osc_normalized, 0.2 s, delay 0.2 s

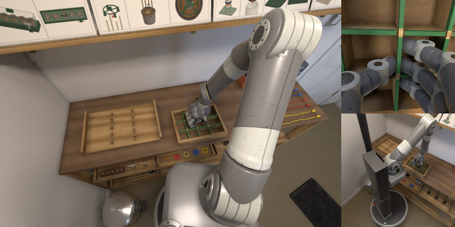R 483 58 58, -2 11 -99, -29 95 11, 0, tips 0 -13 176, 30 10 178, 0 10 178, -30 10 178. Base. Head 5 58. Camera 8 163 885, 53 5 -85, 9 -100 0

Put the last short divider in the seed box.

[0.000, 0.000, 0.000, 0.000, 0.000, 0.000, 0.88, 0.000, -0.021, 0.001, 0.000, 0.022, 0.001, 0.000, 0.022, 0.001, 0.000, 0.021, 0.002, 0.000, 0.000, 0.000, 0.000, 0.000]
